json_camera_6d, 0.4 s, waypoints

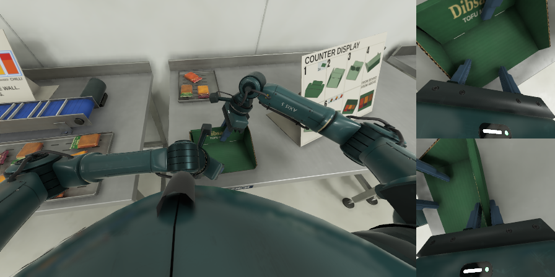R 52 -13 584, -33 64 69, -14 -76 64, 20. L 10 82 525, 29 20 94, 82 45 -35, 62. Base. Head -8 52. Camera 482, 0 -62 -79
{"right": {"position": [0.052, -0.013, 0.584], "rotation": [-0.932, -0.114, -0.343, -0.141, -0.759, 0.636], "gripper": 0.020}, "left": {"position": [0.010, 0.082, 0.525], "rotation": [0.490, -0.871, 0.033, 0.822, 0.449, -0.351], "gripper": 0.062}, "base": [0.000, 0.000, 0.000], "head": [-0.141, 0.908]}

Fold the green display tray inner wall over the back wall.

{"right": {"position": [0.052, -0.016, 0.583], "rotation": [-0.934, -0.126, -0.335, -0.141, -0.731, 0.668], "gripper": 0.008}, "left": {"position": [0.009, 0.090, 0.532], "rotation": [0.505, -0.861, 0.055, 0.815, 0.455, -0.359], "gripper": 0.062}, "base": [0.000, 0.001, 0.000], "head": [-0.141, 0.907]}
